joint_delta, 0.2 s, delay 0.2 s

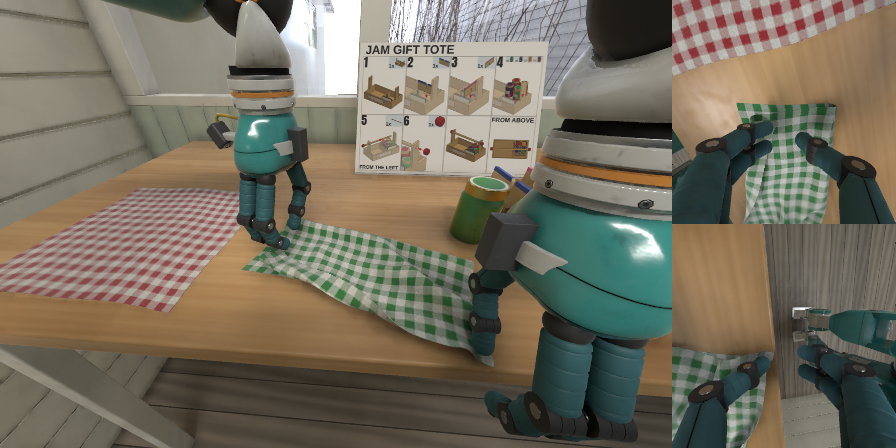R joints 78 52 -82 126 -97 80 90, 288 -116 21, -13 0 -99, -99 0 13, 30, tips 0 -24 146, 12 23 147, -12 23 147. L joints 86 46 -83 101 -95 77 53, 437 99 37, 0 0 -100, 94 -34 0, 24, tips 0 21 146, 12 -20 147, -12 -20 147. Torso joints 485. Base. Head 5 35. Camera 196 8 219, 82 7 -57, 9 -100 0

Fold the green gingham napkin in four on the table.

R497498498496499498497505t500496501i500500500m500500500 L493487492503489492440501t500500500i500500500m500500500
